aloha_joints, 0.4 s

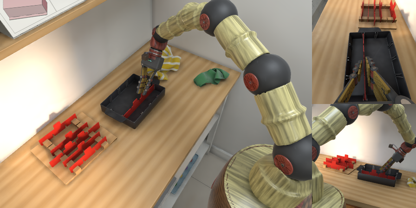R joints 25 53 12 67 32 70 44, 695 -157 81, -4 57 -82, 100 7 0, 13. Torso joints 313. Camera 145 492 927, 39 -54 -74, -80 -60 1
[0.438, 0.928, 0.202, 1.161, 0.560, 1.223, 0.762, 0.10, 0.313]

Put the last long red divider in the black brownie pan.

[0.369, 0.836, 0.207, 1.224, 0.592, 1.210, 0.831, 0.15, 0.313]
